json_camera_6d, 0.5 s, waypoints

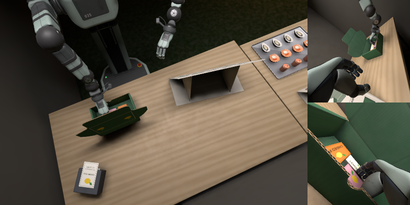R -262 68 984, 12 50 86, 34 79 -51, 56, tips 14 5 105, 17 73 106, 3 73 105, -10 72 102. L 41 -265 912, -4 57 82, 41 -74 53, 31, tips 12 -18 104, 18 -61 105, 3 -61 105, -11 -61 102. Base. Camera 1732, -6 -36 -93
{"right": {"position": [-0.262, 0.068, 0.984], "rotation": [0.933, -0.352, 0.071, 0.337, 0.792, -0.509], "gripper": 0.056, "thumb": [0.014, 0.005, 0.105], "index": [0.017, 0.073, 0.106], "middle": [0.003, 0.073, 0.105], "ring": [-0.010, 0.072, 0.102]}, "left": {"position": [0.041, -0.265, 0.912], "rotation": [-0.909, -0.363, 0.206, 0.415, -0.738, 0.533], "gripper": 0.031, "thumb": [0.012, -0.018, 0.104], "index": [0.018, -0.061, 0.105], "middle": [0.003, -0.061, 0.105], "ring": [-0.011, -0.061, 0.102]}, "base": [0.000, 0.000, 0.000]}

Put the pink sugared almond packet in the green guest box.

{"right": {"position": [-0.258, 0.075, 0.981], "rotation": [0.933, -0.352, 0.071, 0.322, 0.735, -0.597], "gripper": 0.061, "thumb": [0.014, 0.002, 0.105], "index": [0.017, 0.075, 0.106], "middle": [0.003, 0.074, 0.105], "ring": [-0.010, 0.075, 0.102]}, "left": {"position": [0.040, -0.265, 0.912], "rotation": [-0.909, -0.363, 0.205, 0.415, -0.738, 0.533], "gripper": 0.031, "thumb": [0.012, -0.018, 0.104], "index": [0.018, -0.061, 0.105], "middle": [0.003, -0.061, 0.105], "ring": [-0.011, -0.061, 0.102]}, "base": [0.000, 0.000, 0.000]}
